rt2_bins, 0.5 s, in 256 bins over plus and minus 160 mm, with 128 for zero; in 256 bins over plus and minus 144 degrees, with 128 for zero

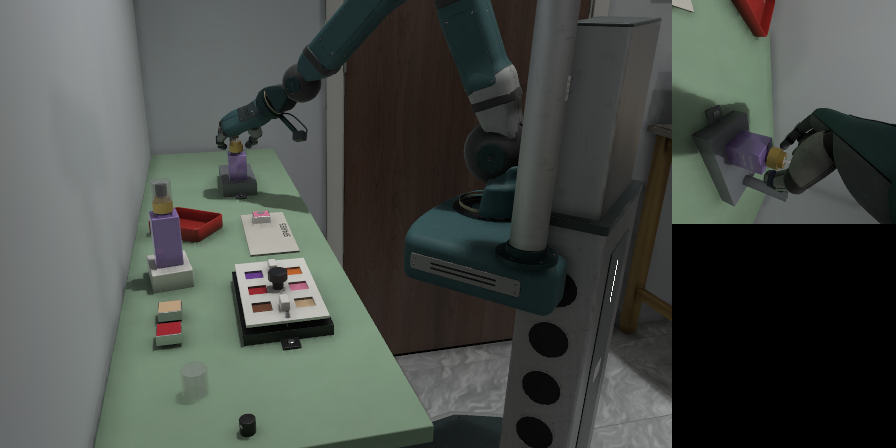R 630 62 907, 60 -45 -66, 60 80 0, 24, tips 15 20 124, 15 74 125, 7 44 74. Camera -290 989 1218, 54 -76 -36, -82 -57 0

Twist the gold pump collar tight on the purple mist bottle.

0 128 128 128 129 129 127 255 129 144 124 130 112 124 128 128 126
